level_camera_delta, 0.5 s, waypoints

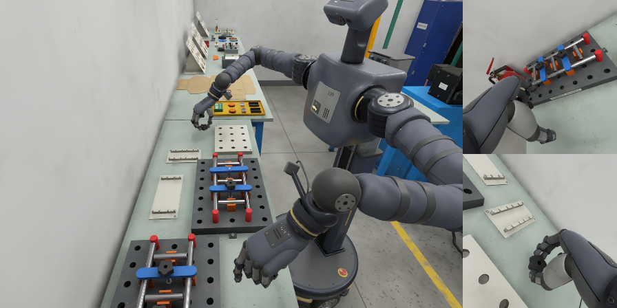R -122 572 1051, 0 100 0, -91 0 -40, 28, tips 15 25 124, 24 68 125, 6 68 125, -10 40 60, -21 40 54. L 64 472 283, 0 100 0, 95 0 31, 54, tips 15 0 124, 15 -94 126, 6 -43 74, -10 -40 66, -22 -39 59. Base. Camera 1504, 1 57 82, 100 -1 0

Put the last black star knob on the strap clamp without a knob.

R530440420501465500485t501514497i499494499m500494498r500501497l500502497 L500501499500500500499t500500500i500500500m500500499r500500500l500500499 B500500500
